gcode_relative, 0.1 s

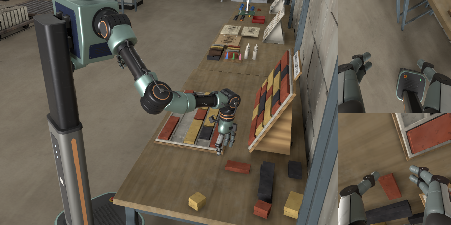R 396 -549 926, -1 0 -100, 94 35 0, 66, tips 0 -42 145, 12 40 146, -12 41 146. L 400 290 1010, 40 14 -91, 16 -98 -8, 102, tips 0 60 146, 12 -59 147, -12 -59 147. Base. Camera -521 -1460 1791, 50 72 -48, 83 -57 0

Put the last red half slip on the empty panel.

T1 G91 G1 X2.1 Y-17.0 Z0.4 A0.0 B0.1 C2.9 S66.6
T2 G91 G1 X0.1 Y-0.3 Z0.0 A0.0 B0.0 C0.0 S102.0
